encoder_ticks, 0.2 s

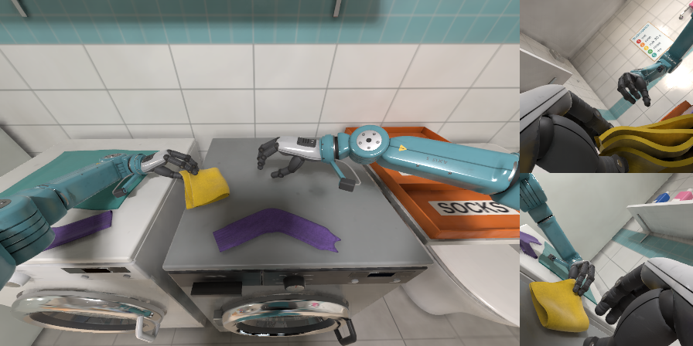R joints 102 45 -91 103 -47 21 132, 559 -23 113, 17 56 -81, 24 77 59, 26, tips 15 26 124, 21 67 126, 4 67 125. L joints 86 37 -87 38 1 89 74, 610 208 55, 2 -84 -55, -2 55 -84, 12, tips 17 -33 124, 23 -60 127, 6 -60 127. Torso joints 184. Base. Head 0 40. Camera 208 0 396, 76 0 -65, 0 -100 0
3212,2565,1008,3215,1517,2290,3552,26,15,26,124,21,67,126,4,67,125,3028,2474,1062,2479,2064,3063,2891,12,17,-33,124,23,-60,127,6,-60,127,184,0,0,2048,2048,2505

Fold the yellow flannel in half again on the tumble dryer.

3212,2565,1008,3215,1517,2290,3552,26,15,26,124,21,67,126,4,68,125,3027,2474,1063,2478,2064,3063,2891,75,15,1,123,21,-92,125,3,-93,125,184,0,0,2048,2049,2505
